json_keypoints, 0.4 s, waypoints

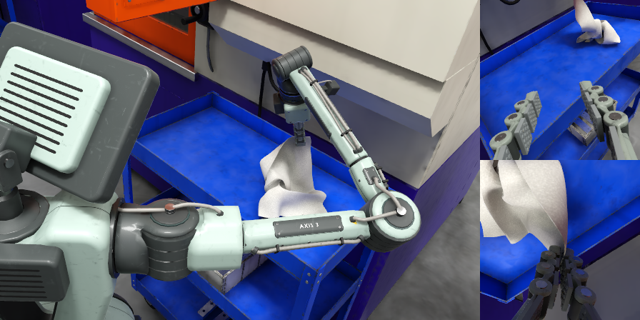R 481 -487 889, 32 -28 -90, 94 1 33, 2. L 524 -78 882, 11 -90 -42, -99 -12 0, 50. Camera -370 -254 1450, 80 -9 -60, -4 -99 10
{"right": {"points": [442.2, -453.6, 997.2, 470.6, -487.1, 884.9, 491.5, -486.8, 892.3]}, "left": {"points": [511.0, 30.0, 933.3, 489.4, -82.1, 882.5, 558.8, -73.6, 882.2]}}

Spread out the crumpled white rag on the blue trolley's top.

{"right": {"points": [458.2, -402.2, 1055.4, 483.9, -439.5, 943.5, 508.1, -437.1, 951.2]}, "left": {"points": [511.1, 30.2, 933.1, 490.0, -82.0, 882.3, 559.3, -72.9, 881.6]}}
